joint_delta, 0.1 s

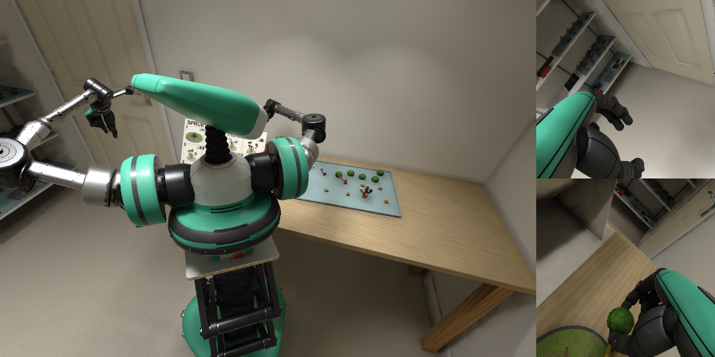R joints 98 44 -98 61 -56 60 124, 631 -241 126, 0 -1 -100, 45 89 -1, 19, tips 16 23 125, 15 68 125, 7 45 64, -10 43 57, -22 42 52. L joints -8 110 36 115 81 -84 67, 475 368 331, 0 1 -100, -85 -53 0, 45, tips 15 -16 124, 24 -76 125, 6 -77 125, -10 -40 66, -21 -39 59. Torso joints 242. Base. Camera -538 44 835, 74 -24 -63, -28 -96 3

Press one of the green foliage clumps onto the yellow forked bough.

R500500500502499498501501t500499500i500502500m500500500r500500501l500499500 L500499500500500500500501t500500500i500500500r500500500l500500500 B500500500
